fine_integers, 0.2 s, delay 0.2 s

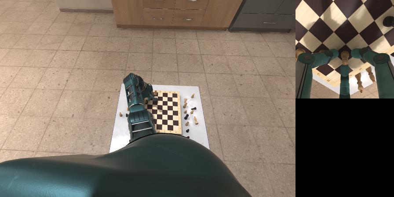R 524 196 469, 0 0 -100, -55 83 0, 30, tips 0 -23 152, 20 12 152, -20 12 153. Camera 94 23 1264, 48 17 -86, 34 -94 0
52436,19586,46872,-9085,30065,-34,3007,0,-2321,15225,2027,1170,15225,-2025,1169,15251

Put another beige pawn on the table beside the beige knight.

52393,19553,46909,-9089,30064,-36,1756,0,-1614,15227,1484,888,15231,-1337,761,15260
